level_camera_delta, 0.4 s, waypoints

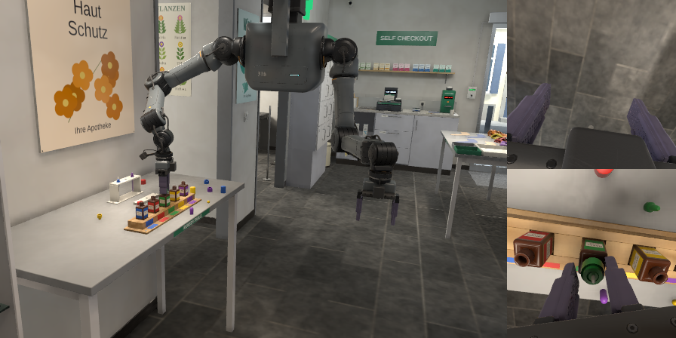R -344 488 1588, 0 100 0, 2 0 100, 33. L 399 448 1217, 0 100 0, -96 0 29, 94. Base. Camera 1473, 1 24 97, 100 -3 0

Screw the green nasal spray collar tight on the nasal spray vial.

R500499500500394500500 L500499500 B500500500
